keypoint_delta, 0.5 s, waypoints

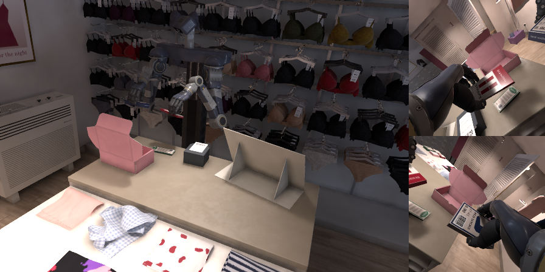R -371 579 1705, -9 94 -33, -25 -34 -91, 68, tips 16 10 124, 21 96 127, 4 89 125, -12 90 121, -28 90 109. L -136 584 1592, -20 94 -28, 54 34 77, 50, tips 14 -13 124, 21 -78 125, 5 -78 126, -13 -75 122, -28 -90 109. Base. Camera 820, 3 41 91, 100 -7 0

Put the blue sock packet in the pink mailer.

R501499500496495489504506515t499511499i500500500m500491499r500499500l500500500 L501500501492494489507504511t501486498i500508499m500505499r500501500l500500500 B546491497
